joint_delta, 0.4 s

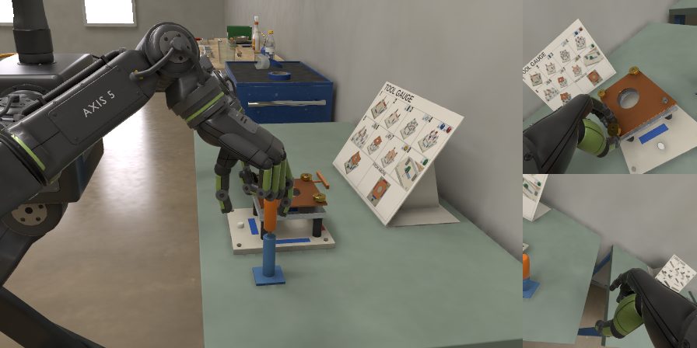R joints 83 88 -53 123 78 -91 47, 394 -402 247, 1 0 -100, 97 -26 1, 41, tips 15 9 124, 15 85 126, 7 44 74, -10 40 66, -22 39 60. L joints 85 27 -83 116 52 -92 88, 459 25 119, -1 -6 -100, -100 0 1, 20, tips 15 -27 125, 24 -63 126, 6 -62 125, -10 -43 56, -22 -42 51. Torso joints 395. Base. Camera 319 -952 517, 14 92 -37, 99 -14 2

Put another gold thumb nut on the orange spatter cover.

R500501500500500501500499t499500500m500500500r500500500l500500500 L500501500500500499500514t500508500i500490500m500491500r500501502l500501501 B500500500
